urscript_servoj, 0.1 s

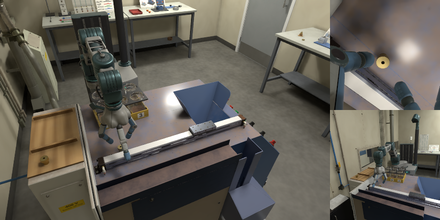R joints 23 -24 37 68 0 75 -89, 685 -53 74, 0 0 -100, -1 100 0, 49, tips 0 -34 157, 124 0 138, 0 34 157, -124 0 138. Torso joints 594. Base. Camera 1316 -132 696, -72 32 -62, 40 92 1
servoj([0.4004, -0.4257, 0.6461, 1.1931, 0.0042, 1.3024, -1.5583])
rq_move(176)
set_thumb([0.000, -0.034, 0.157])
set_index([0.124, 0.000, 0.138])
set_middle([0.000, 0.034, 0.157])
set_ring([-0.124, 0.000, 0.138])
set_torso([0.594])
set_base([0.000, 0.000, 0.0000])

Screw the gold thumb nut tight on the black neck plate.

rq_move(156)
set_thumb([0.000, -0.043, 0.160])
set_index([0.120, 0.000, 0.141])
set_middle([0.000, 0.043, 0.160])
set_ring([-0.120, 0.000, 0.142])
